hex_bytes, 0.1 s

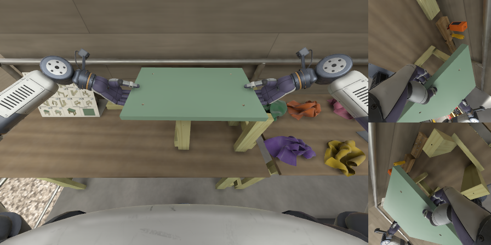R 239 294 392, -100 1 1, 1 97 25, 10, tips 21 40 123, 21 67 126, 4 63 127, -12 68 122, -27 70 110. L -183 297 395, 100 -1 0, -1 -97 -26, 10, tips 22 -38 122, 24 -66 125, 4 -61 126, -13 -68 121, -27 -70 109. Base. Head 0 52. Camera 687, 0 79 61, 100 0 0

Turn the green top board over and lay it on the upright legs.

800800800800800800FFF800800800800800800800800800800800800800800800800800800800800800FFF8008008008008008008008008008008008008008008007FE6C47FE800800
